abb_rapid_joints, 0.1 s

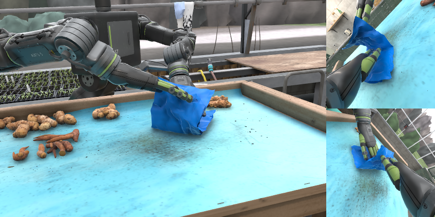R joints 73 76 -66 74 119 -68 -61, 507 -463 965, 16 5 -99, 62 77 14, 28, tips 56 104 74, 27 141 99, 5 154 102, -18 143 100, -40 123 85. L joints 79 -17 -88 56 59 -45 26, 502 -290 888, 11 -12 -99, -55 82 -16, 30, tips 54 -102 77, 26 -142 99, 4 -154 102, -17 -143 100, -39 -123 85. Torso joints 376. Camera 843 -971 1181, -48 82 -31, 87 49 -5
T_ROB_R: MoveAbsJ [73.4,76.2,-65.6,74.1,119.1,-67.6,-61.4], vmax, fine, tool0;
T_ROB_R: g_MoveTo 28.5;
T_ROB_R: Set_thumb [55.8,104.0,74.2];
T_ROB_R: Set_index [26.6,141.4,99.2];
T_ROB_R: Set_middle [4.7,153.6,101.8];
T_ROB_R: Set_ring [-17.6,142.6,99.6];
T_ROB_R: Set_little [-39.7,122.8,85.1];
T_ROB_L: MoveAbsJ [79.1,-17.4,-88.3,56.2,59.1,-45.3,25.7], vmax, fine, tool0;
T_ROB_L: g_MoveTo 30.3;
T_ROB_L: Set_thumb [54.2,-102.4,77.1];
T_ROB_L: Set_index [25.9,-141.7,98.7];
T_ROB_L: Set_middle [4.1,-153.9,102.0];
T_ROB_L: Set_ring [-17.3,-143.1,99.6];
T_ROB_L: Set_little [-39.5,-122.8,85.0];
Set_torso [375.8];

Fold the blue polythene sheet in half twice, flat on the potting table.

T_ROB_R: MoveAbsJ [73.5,76.2,-65.6,74.1,119.0,-67.7,-61.3], vmax, fine, tool0;
T_ROB_R: g_MoveTo 28.6;
T_ROB_R: Set_thumb [55.8,104.3,74.3];
T_ROB_R: Set_index [26.3,141.9,98.8];
T_ROB_R: Set_middle [4.8,153.7,101.6];
T_ROB_R: Set_ring [-17.7,142.5,99.7];
T_ROB_R: Set_little [-39.7,122.7,85.2];
T_ROB_L: MoveAbsJ [78.1,-18.9,-88.2,52.1,60.6,-44.2,22.3], vmax, fine, tool0;
T_ROB_L: g_MoveTo 30.8;
T_ROB_L: Set_thumb [54.3,-101.9,78.0];
T_ROB_L: Set_index [26.0,-141.6,98.8];
T_ROB_L: Set_middle [4.2,-153.8,102.1];
T_ROB_L: Set_ring [-17.6,-142.6,99.3];
T_ROB_L: Set_little [-39.5,-122.1,85.8];
